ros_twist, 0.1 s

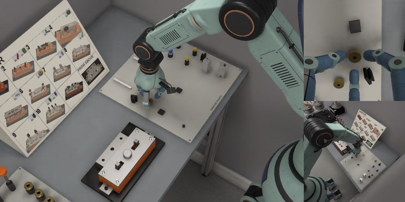R 507 28 36, 0 0 -100, 63 78 0, 35, tips 0 -25 146, 22 13 147, -22 12 146. Base. Camera 47 704 1153, 32 -49 -81, -83 -56 0

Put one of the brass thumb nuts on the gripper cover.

twist: {linear: {x: -0.005, y: 0.006, z: -0.041}, angular: {x: 0.00, y: 0.00, z: 0.00}}
gripper: {position: 0.035}
thumb: {thumb_x: 0.000, thumb_y: 0.000, thumb_z: 0.000}
index: {index_x: 0.000, index_y: 0.000, index_z: 0.000}
middle: {middle_x: 0.000, middle_y: 0.000, middle_z: 0.000}
cmd_vel: {linear: {x: 0.000, y: 0.000}, angular: {z: 0.00}}
